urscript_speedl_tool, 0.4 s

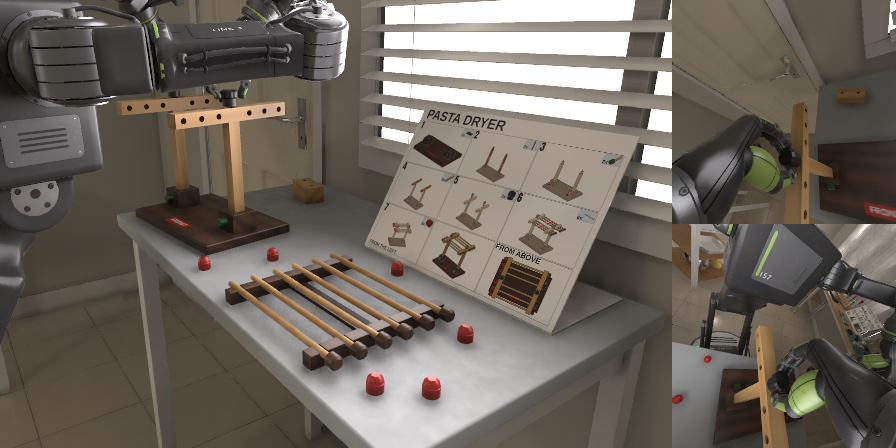R -203 105 1075, 0 100 0, -98 0 -21, 29, tips 15 25 124, 24 69 126, 6 69 125, -10 41 66, -21 39 60. L -357 104 1243, -1 100 -1, -32 -1 -95, 29, tips 15 -25 124, 24 -69 125, 6 -69 125, -10 -41 65, -21 -39 59. Base. Camera 401, 0 33 95, 100 0 0

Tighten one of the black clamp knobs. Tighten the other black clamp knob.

speedl(in_tool([0.002, 0.000, 0.000, 0.01, 0.01, 1.56]), a=5) # right
rq_move(227) # right
set_thumb([0.006, 0.058, -0.023]) # right
set_index([-0.003, -0.035, -0.012]) # right
set_middle([-0.002, -0.031, -0.013]) # right
set_ring([0.000, 0.000, -0.011]) # right
set_little([0.002, 0.000, -0.008]) # right
speedl(in_tool([0.000, -0.001, 0.000, 0.00, 0.00, 1.56]), a=5) # left
rq_move(228) # left
set_thumb([0.005, -0.054, -0.023]) # left
set_index([-0.004, 0.030, -0.012]) # left
set_middle([-0.002, 0.030, -0.013]) # left
set_ring([0.000, 0.000, -0.012]) # left
set_little([0.002, 0.000, -0.009]) # left
set_base([0.000, 0.000, 0.000])
